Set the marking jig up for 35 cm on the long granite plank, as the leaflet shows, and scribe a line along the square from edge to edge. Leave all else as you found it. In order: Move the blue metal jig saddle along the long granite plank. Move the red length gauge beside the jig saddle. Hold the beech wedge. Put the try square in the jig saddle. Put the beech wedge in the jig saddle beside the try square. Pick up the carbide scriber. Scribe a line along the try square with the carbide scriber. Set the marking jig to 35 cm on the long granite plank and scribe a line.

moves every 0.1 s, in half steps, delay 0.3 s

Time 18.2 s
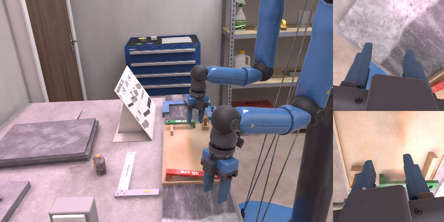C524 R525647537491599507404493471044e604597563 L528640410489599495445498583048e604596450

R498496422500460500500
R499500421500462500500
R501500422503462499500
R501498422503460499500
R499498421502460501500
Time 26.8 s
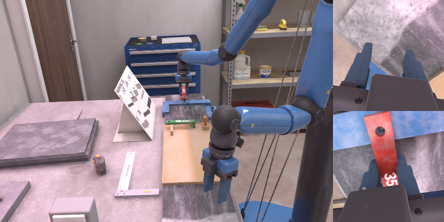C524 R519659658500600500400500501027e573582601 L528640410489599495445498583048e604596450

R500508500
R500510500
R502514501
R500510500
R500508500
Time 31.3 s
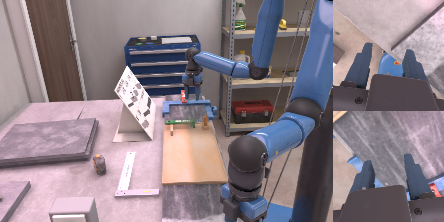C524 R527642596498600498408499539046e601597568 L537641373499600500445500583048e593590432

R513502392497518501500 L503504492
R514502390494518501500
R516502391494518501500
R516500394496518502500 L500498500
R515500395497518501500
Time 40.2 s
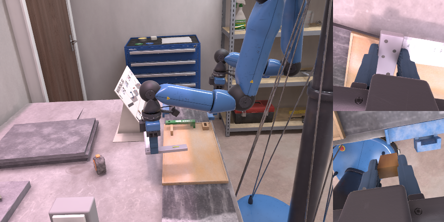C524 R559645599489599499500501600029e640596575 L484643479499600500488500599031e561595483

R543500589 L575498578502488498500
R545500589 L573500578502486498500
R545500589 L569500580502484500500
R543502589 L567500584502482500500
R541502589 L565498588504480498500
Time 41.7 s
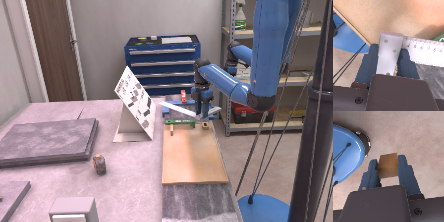C524 R586648653490599500500500600029e629597583 L535643549500600499432500573031e579597482

L525498585504464500500
L525498587502464500500
L523498587502464502500
L523496585502464502500
L525496585502464500500
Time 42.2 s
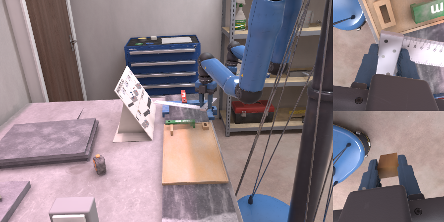C524 R586647653490599500500500600029e629597582 L542643573500600499411500545031e572596498

L527500583504466500500
L524516573504470502500
L520536559502476502500
L513556540502486500500
L507566522502492500500
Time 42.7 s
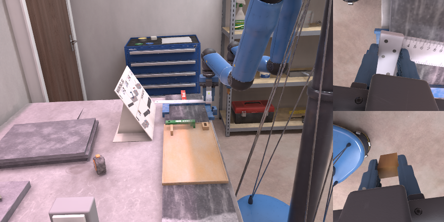C524 R586648653490599500500500600029e629597582 L549644597500600500401500512031e569590518

L502558510
L500540504
L500520500
hold
hold
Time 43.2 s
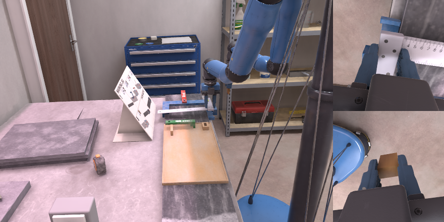C524 R586648653490599500500500600029e629597582 L552659605501600500400501501031e568585528

hold
L500498500500500502500
hold
R500498498 L500498500
hold
R500500498
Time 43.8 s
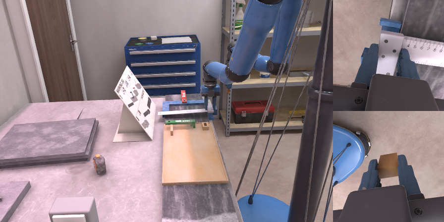C524 R586648653490599500500500600029e629597582 L552661605500600500400500501031e568585529

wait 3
L500500500500500504500
L498504500500500506500
L498506502500500506500
L500508502
L502508500
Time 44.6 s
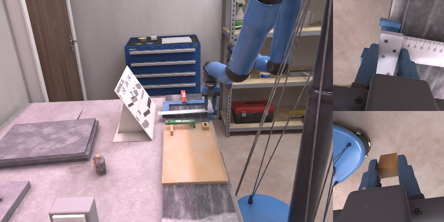C524 R585648653490599500500500600029e629597582 L552661605499600500400499501031e569585529

L502508500
L504508502
L506506504
L506506506
L504508502
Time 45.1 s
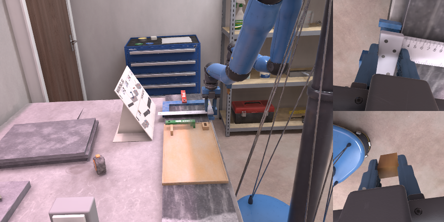C524 R585648653490599500500500600029e629597582 L552664605497600500400497501031e569584530

L500508500
L500508500
L500506502
L496504502
L492500500
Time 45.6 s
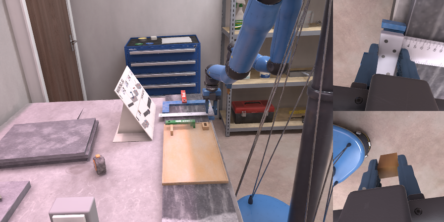C524 R585648653490599500500500600029e629597582 L553667606497600500400497501031e569583531

hold
L498496498502500502514
L498498498500500500513
L500500498500500500500
hold
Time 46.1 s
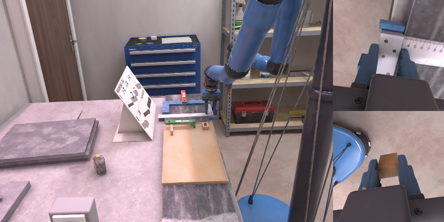C524 R586648653490599500500500600029e629597582 L552668607497600500400497501031e569582533

L498498500
hold
hold
hold
L502482500
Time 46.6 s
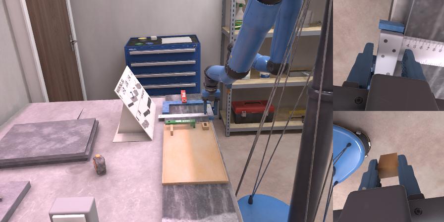C524 R585647653490599500500500600029e629597582 L552668606497600500400497501044e569583532

L502464500
L500446498
L496432492498502502500
L485422478498508504500
R498498498 L477422463498514506500
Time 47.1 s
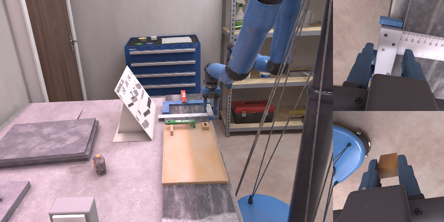C524 R585648653490599500500500600029e629597582 L552662606497600500400497501044e569584530

R490498486 L464434443498520510500
R479498471 L454448427496524512500
R467500455 L447458420496526512500
R458502443500500502500 L445462418496528512500
R450502434 L445464418496528514500
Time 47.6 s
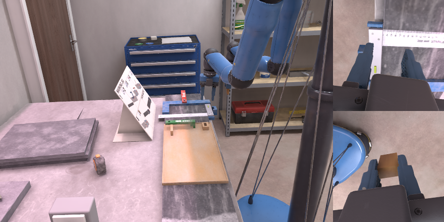C524 R584647651490599500500500600029e629597582 L546642597491600501401491514044e570589520

R444504426 L443466420496528514500
R440502426 L443466422494528514500
R442502428498500502500 L443466420494528514500
R450504436498500504500 L441466420496528514500
R462508447 L443466420496528514500
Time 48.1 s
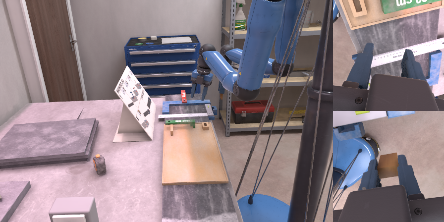C524 R570648633489599501500499600029e632597577 L531632574479598503410480539044e571595502

R473516463 L445466418496528514500
R483520477 L447466418496528514500
R492512490 L447466420497528516500
L445466422497528516500
R500500500 L447464422496528514500
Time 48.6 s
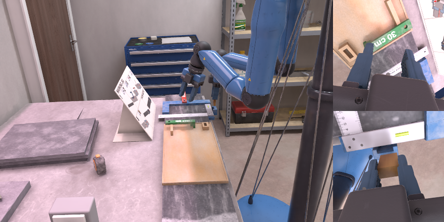C524 R559651619488599500500500600029e634597576 L515622552468594508427470562044e576597488

L447462424496528514500
L452464432496524512500
L458468439496520510500
L469476455498516508500
L479482469498510506500
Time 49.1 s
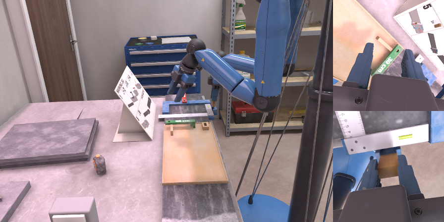C524 R559652618488599500500500600029e634597576 L501612530459590516451464579044e582597481

L489490484498504504500
hold
hold
R498508498500500498500
R498516496500500496500
